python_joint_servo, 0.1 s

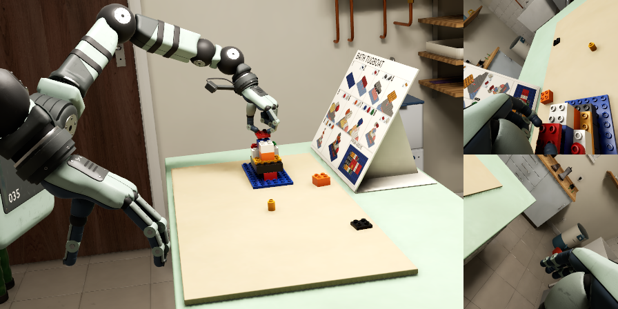R joints 158 69 53 103 77 -15 -68, 464 -371 213, 0 0 -100, 98 21 0, 81, tips 13 -10 103, 18 89 104, 3 89 105, -11 90 102. L joints 162 47 -31 81 -17 -47 -63, 462 522 118, 0 -4 -100, -90 44 -2, 17, tips 14 -19 91, 14 -58 92, 5 -38 53, -8 -37 48. Torso joints 602. Base. Camera 748 -957 490, -23 94 -27, 97 22 -8
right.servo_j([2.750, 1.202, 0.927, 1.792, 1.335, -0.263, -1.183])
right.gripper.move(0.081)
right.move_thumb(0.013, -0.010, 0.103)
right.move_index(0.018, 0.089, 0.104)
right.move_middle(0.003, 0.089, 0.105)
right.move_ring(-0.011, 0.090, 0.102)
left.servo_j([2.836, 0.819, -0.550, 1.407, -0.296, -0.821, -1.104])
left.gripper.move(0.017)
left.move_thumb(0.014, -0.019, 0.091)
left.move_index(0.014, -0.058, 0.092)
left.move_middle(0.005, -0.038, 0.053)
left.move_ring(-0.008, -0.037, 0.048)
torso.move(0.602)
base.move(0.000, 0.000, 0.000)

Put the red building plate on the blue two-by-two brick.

left.servo_j([2.823, 0.829, -0.539, 1.394, -0.297, -0.828, -1.101])
left.gripper.move(0.002)
left.move_thumb(0.015, -0.031, 0.086)
left.move_index(0.016, -0.046, 0.087)
left.move_ring(-0.008, -0.037, 0.047)
